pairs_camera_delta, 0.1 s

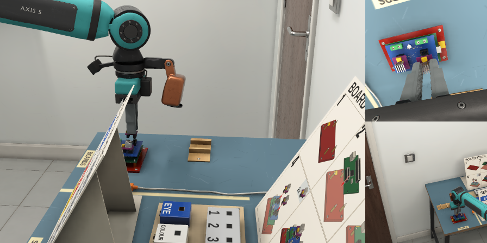R -114 11 1128, 0 93 36, 8 -36 93, 13. Camera 491, 0 -93 -36

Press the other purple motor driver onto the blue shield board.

position x=-1 y=+2 z=+1 grip=-6
